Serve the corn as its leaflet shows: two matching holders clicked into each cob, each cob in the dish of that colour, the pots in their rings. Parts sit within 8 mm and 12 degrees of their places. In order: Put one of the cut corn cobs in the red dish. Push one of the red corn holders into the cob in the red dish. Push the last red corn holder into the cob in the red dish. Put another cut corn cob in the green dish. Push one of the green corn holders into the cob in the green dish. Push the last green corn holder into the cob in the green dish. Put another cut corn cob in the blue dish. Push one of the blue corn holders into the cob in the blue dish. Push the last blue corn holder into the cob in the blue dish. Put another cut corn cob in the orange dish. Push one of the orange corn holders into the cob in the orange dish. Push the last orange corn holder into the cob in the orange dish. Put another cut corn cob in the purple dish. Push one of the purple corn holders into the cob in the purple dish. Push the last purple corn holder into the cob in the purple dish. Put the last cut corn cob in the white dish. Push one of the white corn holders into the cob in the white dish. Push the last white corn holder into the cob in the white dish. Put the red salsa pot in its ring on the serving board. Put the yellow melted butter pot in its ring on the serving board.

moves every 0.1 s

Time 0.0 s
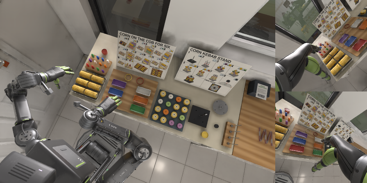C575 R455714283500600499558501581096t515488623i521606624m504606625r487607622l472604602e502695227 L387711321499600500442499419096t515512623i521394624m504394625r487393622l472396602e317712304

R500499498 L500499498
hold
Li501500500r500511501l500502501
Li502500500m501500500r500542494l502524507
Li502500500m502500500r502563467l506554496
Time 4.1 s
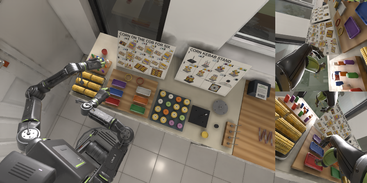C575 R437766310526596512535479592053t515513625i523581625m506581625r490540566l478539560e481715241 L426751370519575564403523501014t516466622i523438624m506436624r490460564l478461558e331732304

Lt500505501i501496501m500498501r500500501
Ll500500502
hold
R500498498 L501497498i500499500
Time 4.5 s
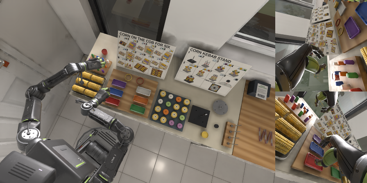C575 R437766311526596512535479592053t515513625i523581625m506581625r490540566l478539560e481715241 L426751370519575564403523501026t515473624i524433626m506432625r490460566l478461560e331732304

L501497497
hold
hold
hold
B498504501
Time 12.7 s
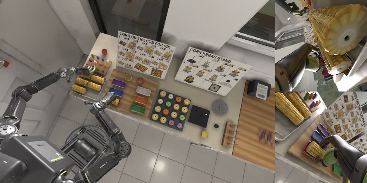C575 R446777305521598494529500596039t514518624i524573625m506572625r490543556l478541551e476729222 L401777374542547578412500547012t515467624i524439626m506440625r490460563l479461557e302742305

L500499500r500500497l501500498
Li499508498r500500497l500500498
hold
Lm500506498r500499497l500500498
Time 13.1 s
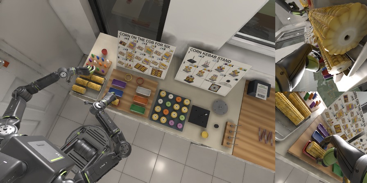C575 R446777305521598494529499596039t514518624i524573625m506572625r490543556l478541551e476729222 L401777374542547578412500547012t515467624i524440626m506440625r490460559l479461554e302742305

hold
R500499499500500500500
Lr499499498l500499499
hold
hold
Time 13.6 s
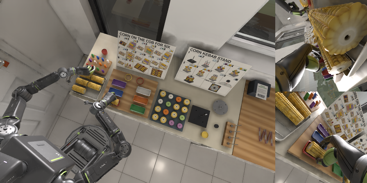C575 R446777305521598494529500596039t514518624i524573625m507572625r490543556l478541551e475729222 L401777374542547578412500547012t515467624i524439626m506440625r490459556l479460552e302742305

R500499499 Lr500498499l500499499
Rt502514498i499494499
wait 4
R500499499
hold
Rt502512498i499495499m500495498 L499498499
R500501499t501504500i500498500m500498500 L499493499
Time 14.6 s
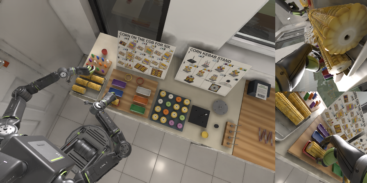C575 R446777305521598494529500596039t514518624i523573625m507572625r490543556l478541551e476729222 L401776374542547578412500547012t515467624i524439626m506440625r490457556l478459551e302742305

R500502499t500499500i500501500m500501500 L500486499
Rt500497500i500503500m500503500 L500474499
R500500498t500496500i500505500m500505500 L500466499
R500491498t501495500i500506500m500508500r500500503l500499503 L496463495498499500500
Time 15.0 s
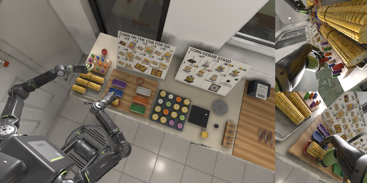C575 R446777305521598494529500596046t514515624i523576625m507575625r490543556l478541551e475729222 L401767374542547578412500547012t515467624i524440626m506440625r490457556l478459551e300737307

R500481499500500500500t501497500i500504500m500506500r500498506 L492464488495498500500
R501473501500500498500t501500500m500503500r500499504l501497504 L483471479491496499500
R502472502499499496500t501502500r500498507l501498506 L475482470488493499500
R503477507498498492500t501507500i500497500m500498500r500499504 L470489465485492499500
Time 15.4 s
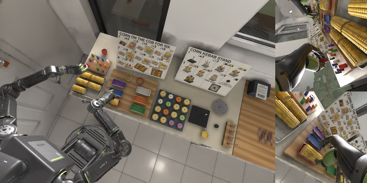C575 R447766306525597494528499596052t515514624i523580625m507580625r490541564l479538557e476725224 L392756363536558573408508539012t515467624i524440626m506440625r490457556l478459551e289730306

R505486510497497488500t500504500m500497500r500499504 L469491463483491498500
R507493512496497485500t500503500i500498500m500499500l500501501 L468493463483491498500
R509496514496497484500t500502500i500497500m500497500 L469493464483491498500
R509497514496497483500i500499500m500499500e487487519 L470493466483491498500
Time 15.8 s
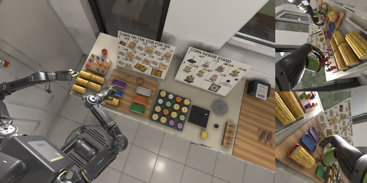C575 R450764312546588490523499597044t515518624i523576625m507577625r490540566l479539559e471720231 L378753347529573561405519523012t515467624i524440626m506440625r490457556l478459551e274721298

R508497513497497483500t500507499i500497500m500497500r500500498l500500498 L472493468483491498500
R508497513497496483500t500503500i500496500m500496500r500499500l501500500 L474493470483491498500
R508498513496496483500t500504500i500495500r500500501l500500501 L475493472483491498500
R509498514496497483500i500496500m500496500r500500501 L475494473483492498500
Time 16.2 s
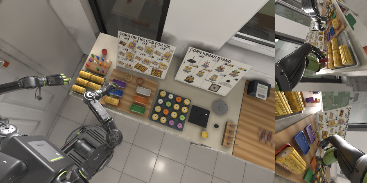C575 R455762319568572489518499598035t515522624i523572625m507573625r490540566l479539560e465716238 L367751334525586545404526504012t515467624i524440626m506440625r490457556l478459551e263707291

R509498513496497484500t500501500i500499500m500499500 L475494473482492499500
R509498513497496484500t500506499i500497500m500497500r500500498l501500498 L475494473483491499500e487461478
R508498512497496484500t500503500i500496500m500496500r500501500l501500500 L475493473483491498500
R507498510497497486500r500500501 L475493474483492498500
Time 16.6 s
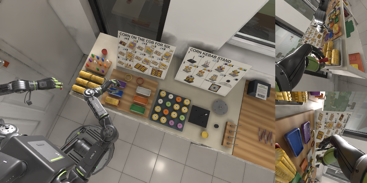C575 R459762325584553490512500599027t515526624i523568625m507569625r490540565l479539559e459715243 L356749322523594525405528484012t515467624i524440626m506440625r490457556l478459551e257688281

R506498508498498490500i500499500m500499500r500500501 L476495474483492499500
R503498504499499494500t500506499i500497499m500498499r500500498l500500498 L476495474484492499500
R501499500t500501500i500499500m499500500r500500499l500500499 L475494473483492499500
Rt500505499i500497500m500497500r500500499l500500499 L475494474483492499500
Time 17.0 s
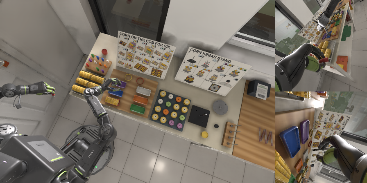C575 R460761327588547490511501599023t515529624i523566625m506568624r490540565l479539558e456715245 L345747310524597505409524466012t515467624i524440626m506440625r490457556l478459551e253678267

Rt499497501i500502501m500500501r500500501l500500501 L476495474483491499500
L478495477483491499500
Ri500502500 L480495480483492499500
L481495483483492499500
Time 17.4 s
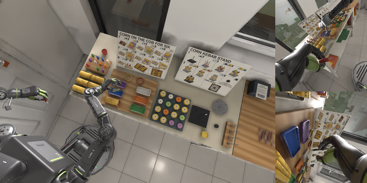C575 R460761326588547490511500599026t515527625i523567626m506568625r490540566l479539559e456715245 L337745300528595487415518451012t515467624i524440626m506440625r490457556l478459551e250677252

L481495485483491499500
L482495485483491499500
L482495485484492499500e498500479
L485496487486493499500e497506482
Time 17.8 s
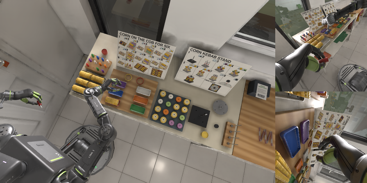C575 R460761326588547490511500599026t515527625i523567625m506568625r490540566l479539559e456715245 L329743292534588466424505435012t515467624i524440626m506440625r490457556l478459551e249676242

L488497490489494499500e498504486
L494498494494497500500e500501493
hold
hold
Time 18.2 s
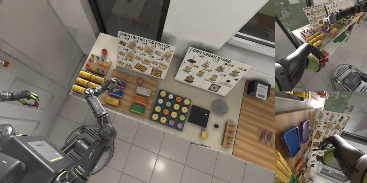C575 R460761326588547490511500599026t515527625i523567625m506568625r490540566l479539559e456716245 L327743290537584461427500432012t515467624i524440626m506440625r490457556l478459551e249677238

hold
hold
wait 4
L501500498 B501500503
B503500512
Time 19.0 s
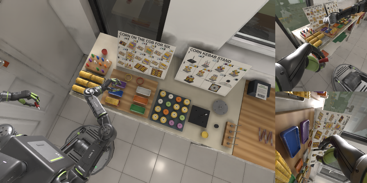C575 R460761327588547490511500599026t515527625i523567625m506568625r490540566l479539559e456715246 L326743290537584461427500432012t515467624i524440626m506440625r490457556l478459551e249677238

B507500526
Lt502488496i498508497l500499500 B511500541
L501499501 B515500554
B517501562
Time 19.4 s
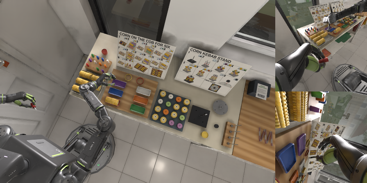C575 R450761338588547498502500600026t515527625i523567625m506568625r490540566l479539559e452715259 L320743289540584464433500426012t515467624i524440626m506441625r490457556l478458551e248677228

B519501569
B519501573
B519501573
B519501569
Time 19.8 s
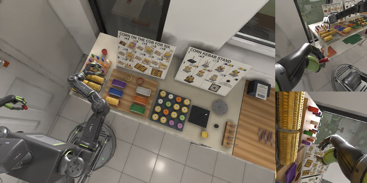C575 R419761362586547519478500598026t515527625i523567625m506568625r490540566l479539559e442715284 L305743285547584475452500412012t515468624i523441625m506441625r490457556l478458551e249677210

B517501563
B515501555
B511500542
B507500529
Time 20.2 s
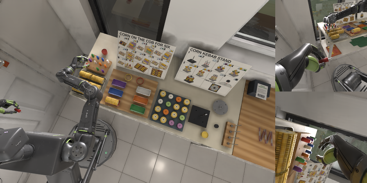C575 R395761375582547533462501593026t515527625i523567625m506568625r490540566l479539559e430715302 L295743280551584483468500405012t515468624i523441625m506441625r490457556l478458551e252677196

L501498498500500500500 B504500514
hold
L501499499
hold
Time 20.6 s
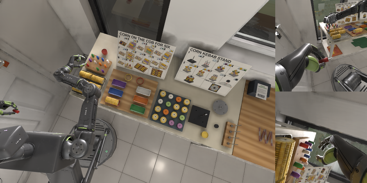C575 R391761376581547535460500592026t515527625i523567625m506568625r490540566l479539559e428715304 L294743278551584484470500405012t515468624i523441625m506441625r490457556l478458551e253677194

hold
R500512500
R500524501
R500528500
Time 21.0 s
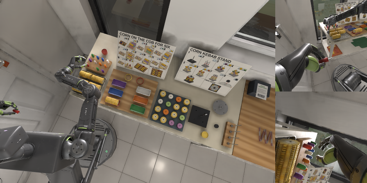C575 R391766377581547535460500592026t515527625i523567625m506568625r490540566l479539559e427719303 L294743278551584484470500405012t515468624i523441625m506441625r490457556l478458551e253677195

R500524500
R500520499
R501514499
R501510499e498510497
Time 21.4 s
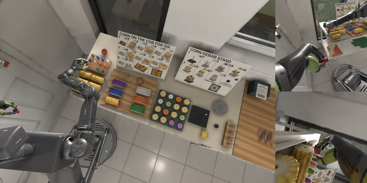C575 R391775377581547535460500592026t515527625i523567625m506568625r490540566l479539559e425724302 L294743278551584484470500405012t515468624i523441625m506441625r490457556l478458551e253677195

R501506500t500506500i500495500m500495500e500510496
R501503499e500509497
R501501499t500506500i500495500m500495500e500506498
Rt500505500i500495500m500495500e499504499
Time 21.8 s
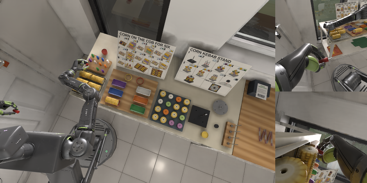C575 R391777377581547535460500592016t515532625i523563626m506563625r490540566l479539559e425728301 L294743278551584484470500405012t515468624i523441625m506441625r490457556l478458551e253677195

Rt500505500i501500500m500495500
Rt500501500m500495500
Rt501505498i500496499m500499499
Rt501509497i499493498m500497498r500500498l500500498
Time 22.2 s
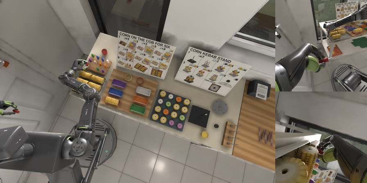C575 R391777377581547535460500592014t515533625i524564626m506560626r490540566l479539559e425728301 L294743278551584484470500405012t515468624i523441625m506441625r490457556l478458551e253677195

Rt501514495i498491498m499495497r500500497
R501498500l501500497 L501497500
R501493500r500500497 L501489499e502503495
R501485500t502512496i499491497r500500497l501501498 L501480499e503507490
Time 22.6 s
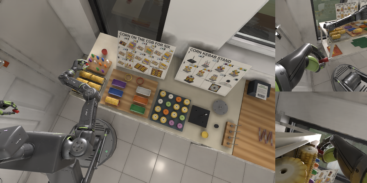C575 R391777377581547535460500592011t514535624i524562626m506560625r490540563l479539556e425728301 L294741278551584484470500405012t515468624i523441625m506441625r490457556l478458551e253677194

R501476499l500500498 L501478499e502511490
R502468498r500500497l500500498 L501480500e500512493
R504465496500501502500 L500487500e499509496
R507467493499502504500r500501497l500501498 L501493500
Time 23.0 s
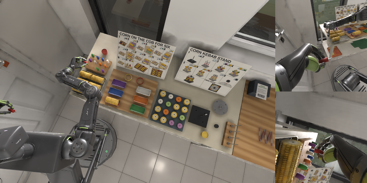C575 R392764376580548535460500592011t514535624i524562626m506560625r490540559l479540554e429722303 L294733278551584484470500405012t515468624i523441625m506441625r490457556l478458551e254681191

R514477486498504508500 L501496500
R521487480498506512500
R526495476497508515500r499501499l500501498
R527499474497508516500
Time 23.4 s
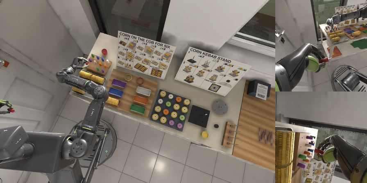C575 R399758368574562527468497595011t514535624i524562626m506560625r490541557l479541552e442719302 L294733278551584484470500405012t515468624i523441625m506441625r490457556l478458551e254682191

R528500473497508516500
R528500473497509516500t503513496r500501499e538504485
R528500473496509517500 Lt501487496i499507498m500506497
R528500473496509517500
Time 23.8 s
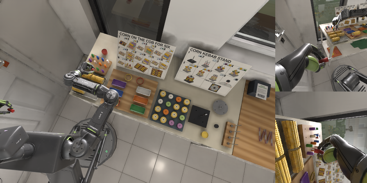C575 R411759357559579515480496598011t514535624i524562626m506560625r490542556l478541551e459722296 L294733278551584484470500405012t515468624i523441625m506441625r490457556l478458551e254682191

R529501473496508516500
R529501473497508516500
R529501473497509517500
R528501473496508517500
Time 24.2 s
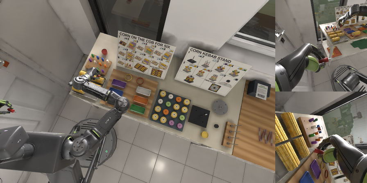C575 R423760345539592505493498600011t514535624i524562626m506560625r490542556l478541551e475725285 L294733278551584484470500405012t515468624i524441626m506441625r490457556l478458551e254682191

R528501473496508516500e534498467
R529501472496508516500
R529500473497508516500
R530501473497508516500
